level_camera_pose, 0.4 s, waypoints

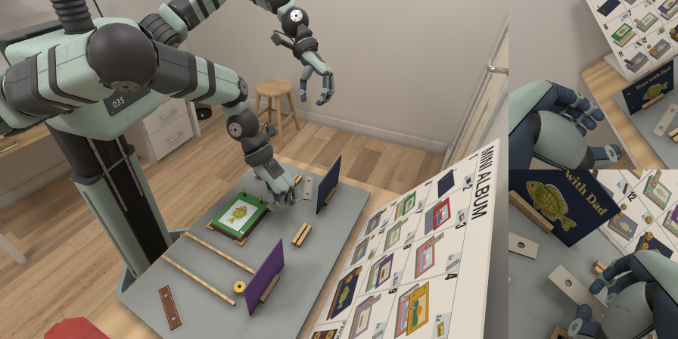R 26 488 472, -1 100 1, 71 2 -71, 8, tips 15 24 90, 15 53 91, 5 38 54, -8 35 48. L 122 339 684, -24 91 -35, -83 0 56, 30, tips 13 -18 104, 18 -60 105, 3 -60 105, -11 -61 102. Base. Camera 534, -5 63 77, 100 8 0
R507622368499600501571502429008t500500500i500500500m500500500r500500500 L530585421476591465417500556030t500500500i500500500m500500500r500500500 B500500500

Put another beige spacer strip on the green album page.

R504616369493600505596508474000t500503499i500497499 Li500501500m500499500r500501500
